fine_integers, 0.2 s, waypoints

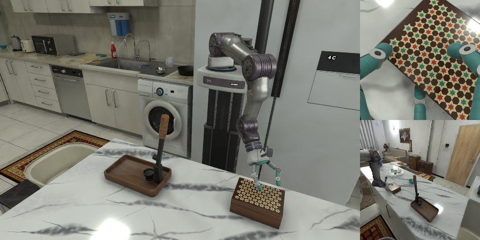R 401 296 72, 57 49 -66, 32 -87 -37, 67, tips 0 -41 123, 35 20 123, -35 20 123. Camera 1070 287 626, -80 -39 -45, -44 90 0
40123,29615,7223,-24878,-2377,-9195,6737,0,-4081,12299,3481,2010,12297,-3478,2008,12298

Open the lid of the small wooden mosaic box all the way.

40431,29761,8483,-24877,-2367,-9220,6777,0,-4106,12301,3517,2015,12299,-3514,2013,12300
